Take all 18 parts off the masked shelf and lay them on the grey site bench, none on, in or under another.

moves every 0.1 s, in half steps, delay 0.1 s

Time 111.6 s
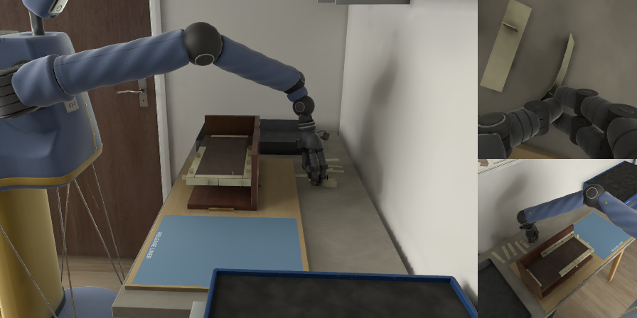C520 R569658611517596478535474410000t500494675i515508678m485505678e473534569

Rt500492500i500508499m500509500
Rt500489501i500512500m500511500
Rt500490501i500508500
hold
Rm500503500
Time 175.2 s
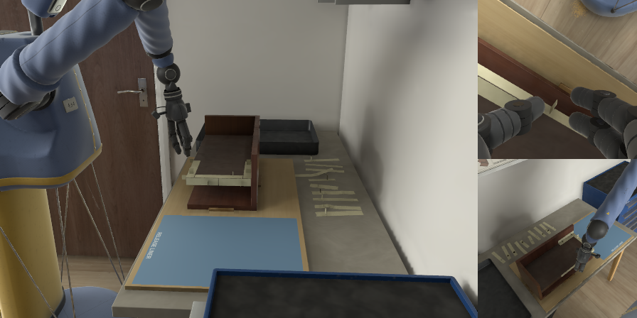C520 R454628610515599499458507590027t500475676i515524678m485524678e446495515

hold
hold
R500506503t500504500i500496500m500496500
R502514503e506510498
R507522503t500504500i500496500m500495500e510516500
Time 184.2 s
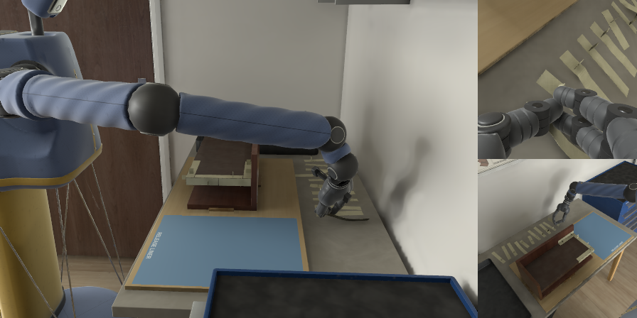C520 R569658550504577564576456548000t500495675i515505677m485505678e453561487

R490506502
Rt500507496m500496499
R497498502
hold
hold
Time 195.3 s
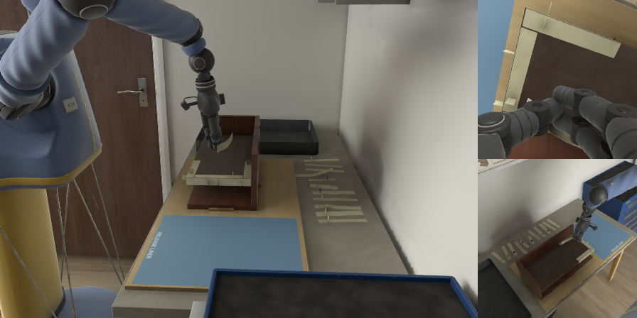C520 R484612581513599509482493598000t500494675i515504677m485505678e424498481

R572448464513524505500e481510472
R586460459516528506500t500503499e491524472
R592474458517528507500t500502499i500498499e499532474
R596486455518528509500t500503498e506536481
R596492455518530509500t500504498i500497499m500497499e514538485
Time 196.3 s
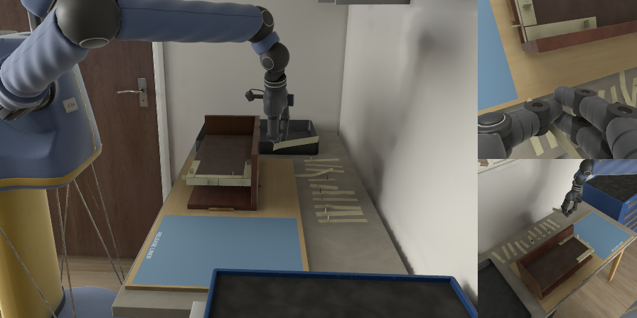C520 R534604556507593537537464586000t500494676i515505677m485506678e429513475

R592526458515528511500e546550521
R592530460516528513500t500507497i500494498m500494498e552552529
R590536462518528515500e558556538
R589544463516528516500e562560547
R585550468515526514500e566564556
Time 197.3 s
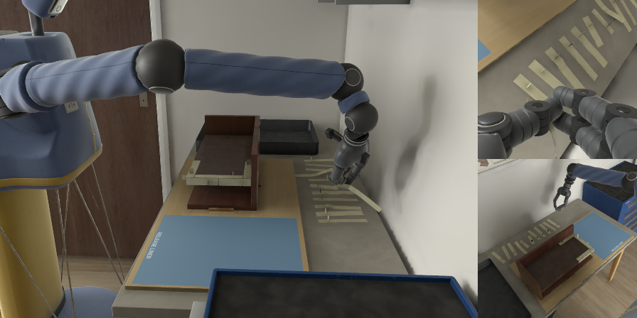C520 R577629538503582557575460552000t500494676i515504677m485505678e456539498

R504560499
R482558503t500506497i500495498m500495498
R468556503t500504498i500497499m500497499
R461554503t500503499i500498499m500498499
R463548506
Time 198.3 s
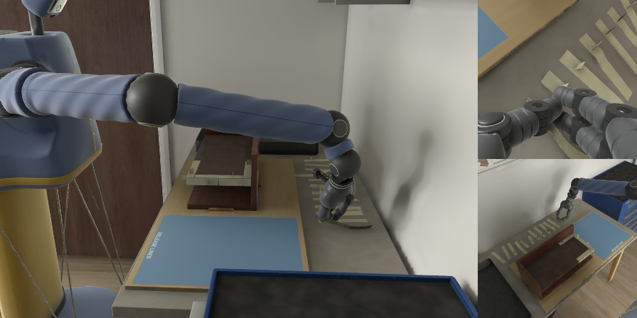C520 R568656538504582557576461552000t500494676i515505678m485505678e453556487

R491508501
hold
hold
hold
hold
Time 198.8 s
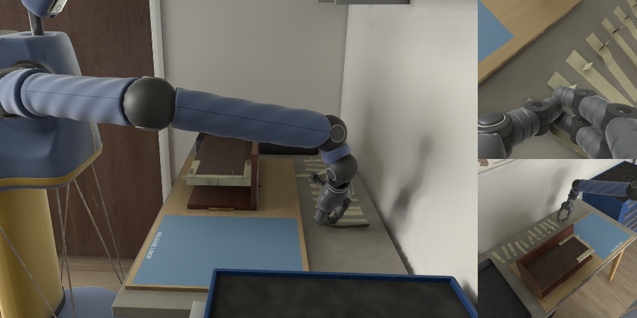C520 R567658538504582557576461552000t500494676i515505678m485505678e451557485

hold
R498494504
hold
hold
hold
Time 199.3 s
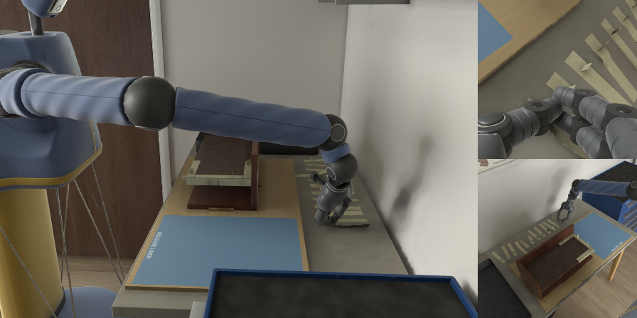C520 R567658538504582557576461552000t500494676i515505678m485505678e452557485

Rt500502499i500499499m500499499
Rt500501500i500499500m500499500
Rt500498500i500502500m500502500
Rt500497500i500503500m500503500
Rt500495500i500504500m500504500
Rt500492500i500509500m500509499
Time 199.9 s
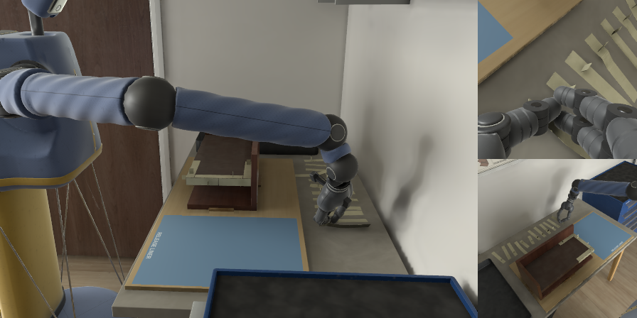C520 R567658538504582557576461552000t500492676i515506678m485507679e452557485

Rt500484500i500516500m500516499
Ri500515500m500514500
hold
hold
hold
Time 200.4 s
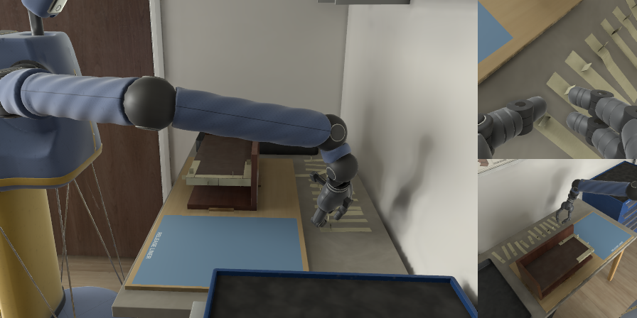C520 R567658538504582557576461552026t500475676i515523678m485523678e452557485

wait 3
R497492500
R497488500
R496480498
R495470496499500498500
R491456494498498497500
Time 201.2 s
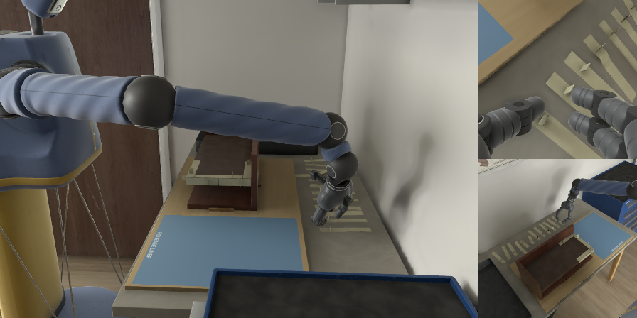C520 R567655537504582557576461552026t500475676i515524678m485524678e451555484

R487444495495494496500
R482428495493490493500
R476416500489484491500e487436499
R466408507486480488500e482424498
R457406518484476487500
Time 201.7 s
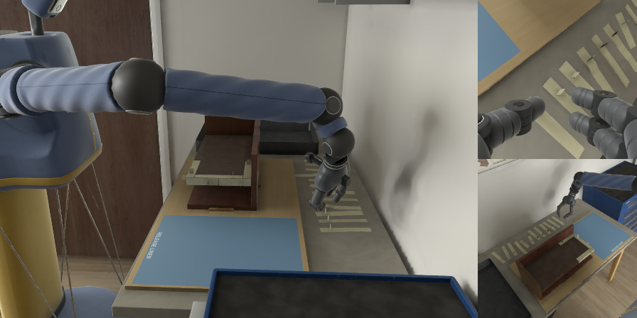C520 R562638536505585552568459561027t500475676i515524678m485524678e445540480

R447410525482476488500
R441414534482476488500
R438422543483474490500
R433430551483474490500e476434504
R430440556483474490500e477438506
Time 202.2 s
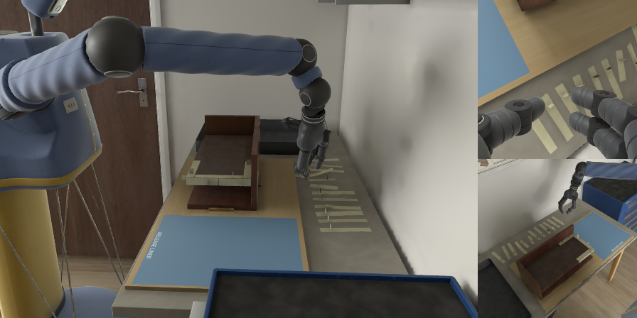C520 R550618542505591541550462578027t500475676i515524678m485524678e437525477

R426446561483474493500e481444511
R424456565483474493500e487452516
R423462571483472493500e489454520
R422470574484472494500e496456525
R424478577484472494500e502458530
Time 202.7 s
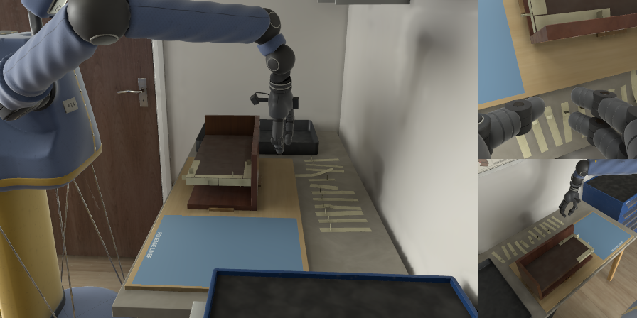C520 R530605558506596527526473593027t500475676i515524678m485524678e430509479

R424488580482472495500e506462537
R424498580483472497500e513468542
R431510580484474499500e520474547
R436524576484476499500e528482551
R448540568487478499500e532494549
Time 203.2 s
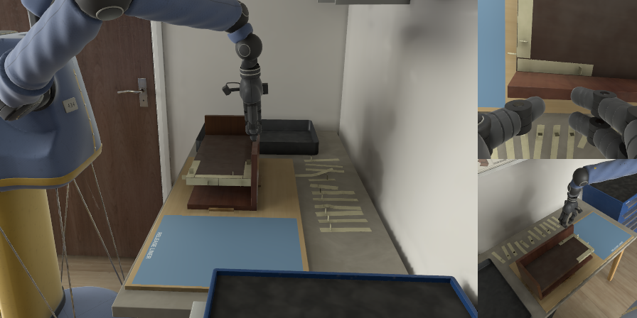C520 R509605580506599512498489599027t500475676i515524678m485524678e433497492

R462554558492484499500e535508544
R476558543494490499500
R489552527
R498540514500498500500
R500522507
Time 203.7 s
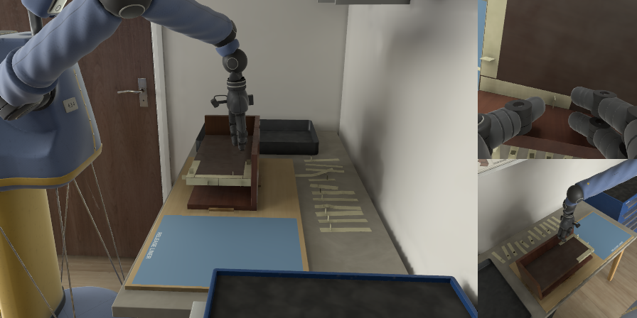C520 R503619592506600505487495599027t500475676i515524678m485524678e441500500

R501510504
hold
hold
hold
R500504503t500503500i500497500m500496500
R501512502t500504500i500496500m500495500
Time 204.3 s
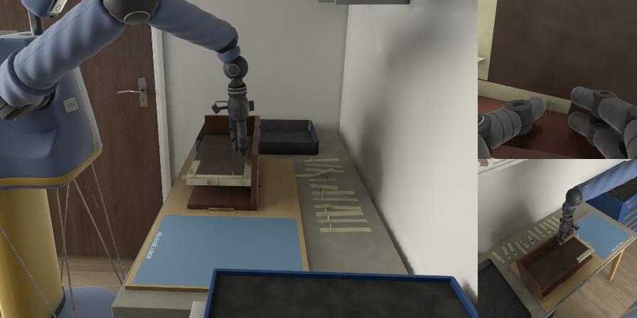C520 R503621592506600506487495599027t500475676i515524678m485524678e442502500

R506524501m500495500
R508530501t500504501i500496501m500495500
R508530501t500504501i500496501m500495500e513518505
R507524503t500504500i500495500m500495500
R504516502t500506500i500494500m500495500
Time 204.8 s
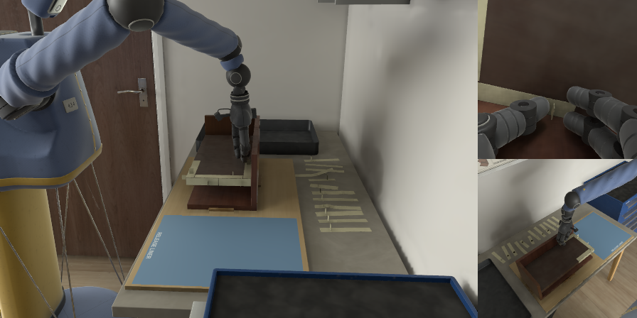C520 R505629592505600506487495599014t500481677i515518679m485516678e445506501

R501510502t500506500i500494500m500495500
Rt500505500i500494500m500495500
Rt500505500i500494500m500494500
Rt500501500i500498500m500499500
Rt500507497i500494498m500495498
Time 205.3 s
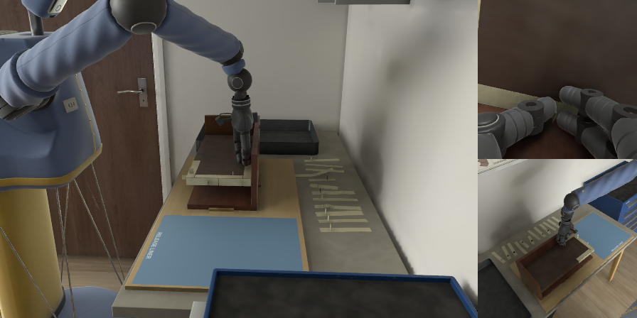C520 R506631592506600506487495599000t500488677i515511679m485510678e445507501

Rt500514493i500490495m500490495
Rt500522489i500484492m500484492
Rt500521488i500486492m500485492
Ri500488494m500484492
Rt500520489
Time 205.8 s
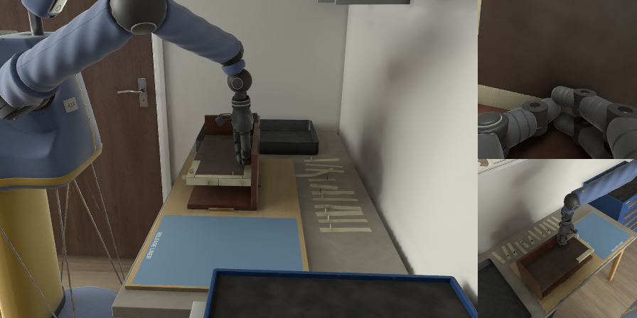C520 R506631592506600506487495599000t500493675i515502675m485507677e445507501

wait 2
R498494504
R498494501
R497492500
R497490495t500519490
R497484492m500483492
R498478490
R498472487
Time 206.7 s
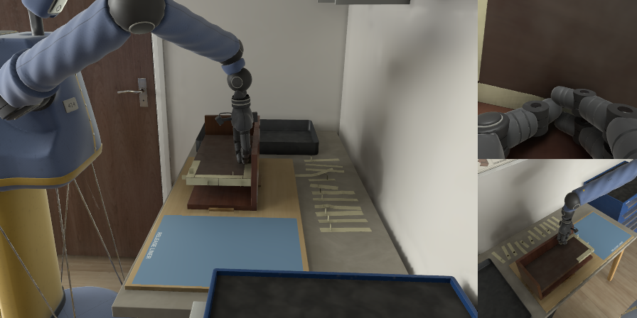C520 R506629591506600506486495599000t500493675i515503675m485507677e444507500

R497472485
R497470482498502501500
R497468485
R496468488e485484493
R496468488
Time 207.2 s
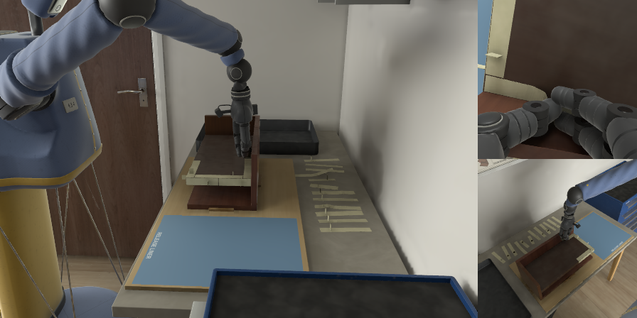C520 R505622586506600506487495599000t500493675i515503675m485507677e441503497

R496466488
R497464485
R496458481
R496448481
R497434485e473470492
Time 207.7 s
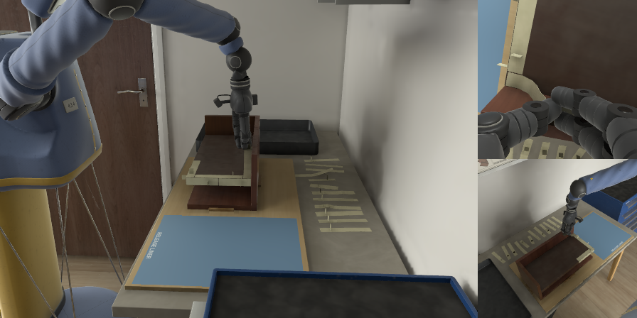C520 R505611580505600506487495599000t500495674i515503675m485503676e434498493

R498428490t500518490m500488494e474466498
R497440495i500487494e481476501
R499460498e490486502
R498480501
Rm500490495
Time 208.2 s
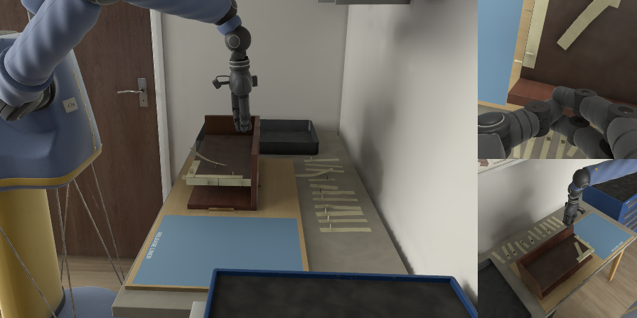C520 R505598579506600506487495599000t500495674i515504675m485500674e429491493

Rm500490495
Rt500515491i500489495m500492496
Rt500509495i500494498m500497499
Rt500503498i500498500m500502501
Rt500500498i500501500m500505501
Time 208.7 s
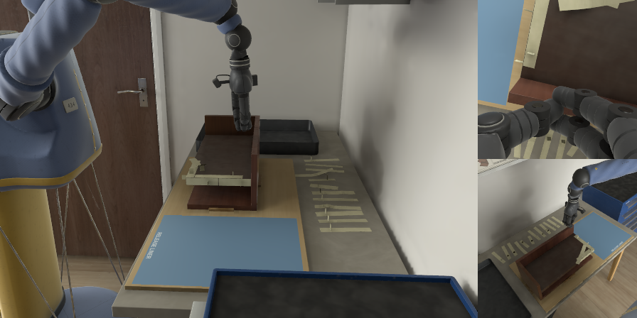C520 R505598579505600506487495599000t500494674i515504676m485501675e429491493

R492496503t500488501i500512502m500516503
R483496504500506500500t500475502i500521502m500531504
R470494509500514500500t500468503i500526503m500538505
R459494511500526503500t500474501i500525501
R446492513501540504500t500486500m500513500
R440490515501550504500t500495500e492500489
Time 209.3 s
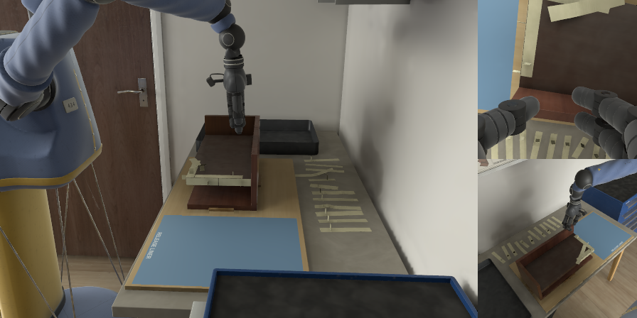C520 R498598580505600505502495600050t500463676i515532679m485537679e427491490

R435490516499556506500m500500499e485484496
R432492518499558506500i500501500e477470506
R434498517500558507500t500501501i500499500e481480501
R435506516500560507500t500501500i500499500e494498495
R446522513499560506500m500499500e509516491
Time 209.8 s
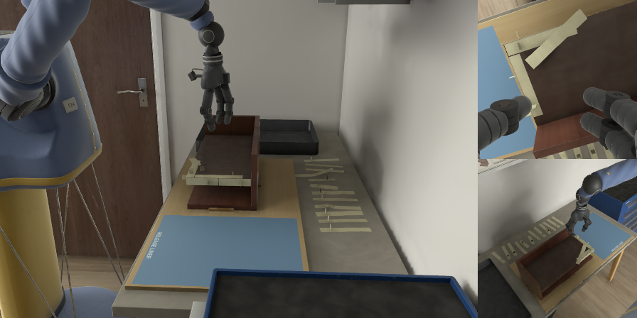C520 R481596584503600502553496585055t500460677i515537678m485538678e423486490

R459536511499558506500t500501500e517524493
R471548508501556504500t500501500e524532496
R480554507500548503500e527534496
R489552505498536501500
R495540503498522501500
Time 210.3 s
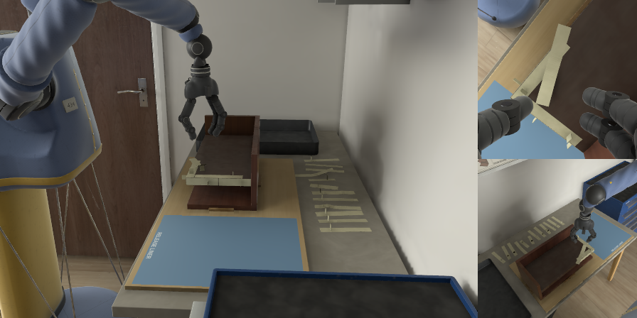C520 R472609586500600500587499549053t500462676i515537678m485537678e429493491

R497528502500512500500
R497514502
R497504502
hold
hold
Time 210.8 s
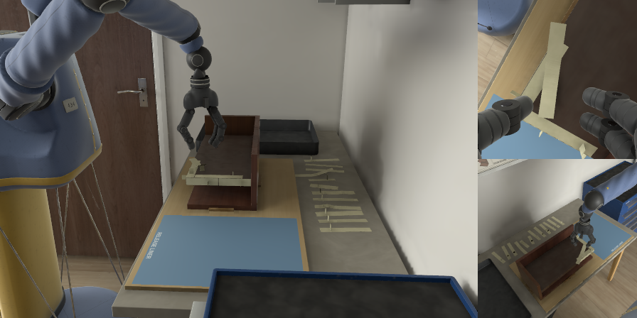C520 R472614586500600500591500542053t500462676i515537678m485537678e431496490

R497502502494502499500t500505500i500494500m500495500
R494508502491504497500
R491518501483506493500t500505500m500495500e519480548
R487526499476506490500t500502500m500498500e520458578
R487530499475506488500t500508498i500494498m500494498e519452589
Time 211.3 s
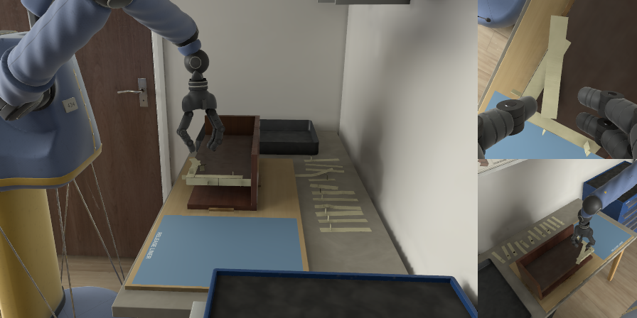C520 R471618585504599491592500539043t500467676i515532678m485532678e433493496

R492530499479506490500t500502499i500497499m500498499e521472573
R495534493487504495500t500507499i500494499m500494499e523502540
R499536491t500498501i500502501m500501501e522518514
R501532492i500502501e518522497
R501526494e514520495
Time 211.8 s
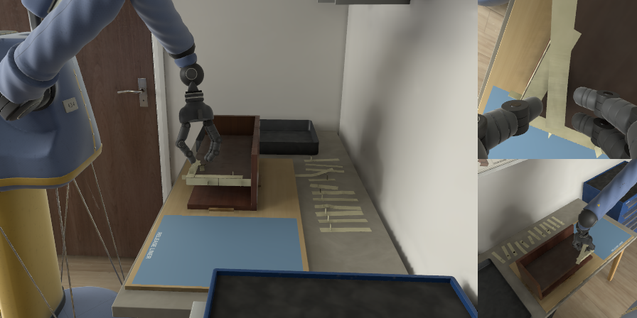C520 R470627583508597477593500536034t500472676i515528678m485528677e439488512

R499516498
R497508502
hold
hold
R500502503
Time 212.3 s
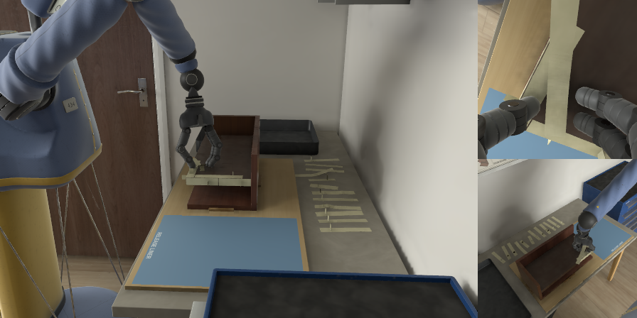C520 R470630582509597478593500536038t500469676i515529678m485530678e441490512

Ri500501501
Rt500503500i500497501m500496500
R497498502t500504500i500497501
R497496502t500504500i500496500m500495500
Rt500504500i500495500m500495500
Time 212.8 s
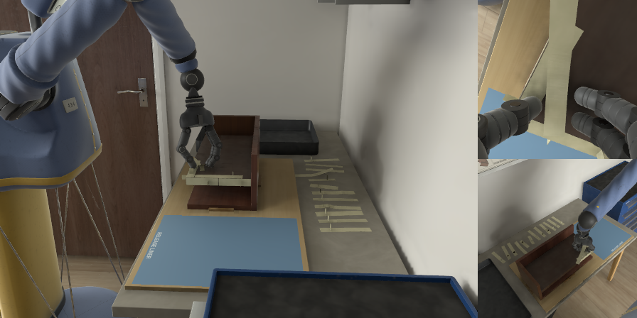C520 R470630582509597478593500536033t500472676i515528678m485527678e441490512

Rt500504500i500495500m500496500
Rt500504500i500495500m500495500
Rt500504500i500495500m500495500
Rt500504500i500495500
Rt500499500i500495500m500499500
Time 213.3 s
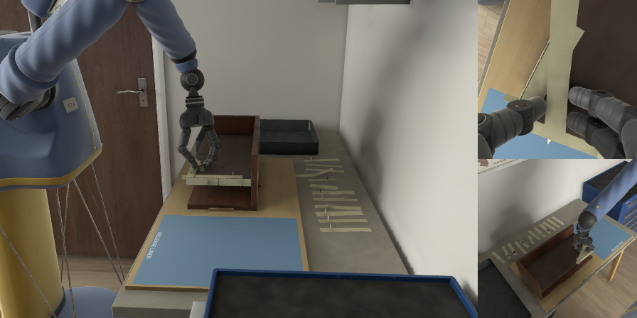C520 R470630582508597477593500536020t500478676i515520678m485520678e441490512

Ri500495500m500501500
Ri500495500
Ri500495500
Ri500495500
Ri500495500
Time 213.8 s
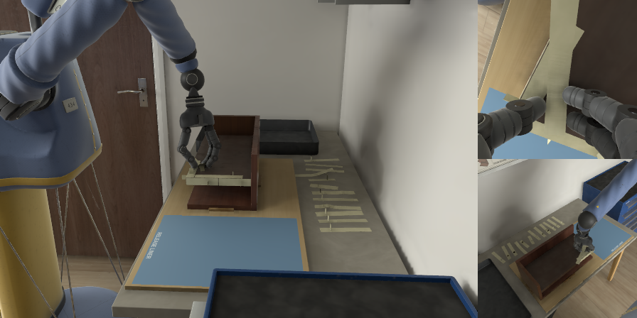C520 R470630582508597477593500536019t500476676i515514678m485521678e441490512

Ri500495500
Ri500495500
Rt500502499i500498498m500497499
Rt500507498i500495497m500494498
Rt500511497i500492496m500490497
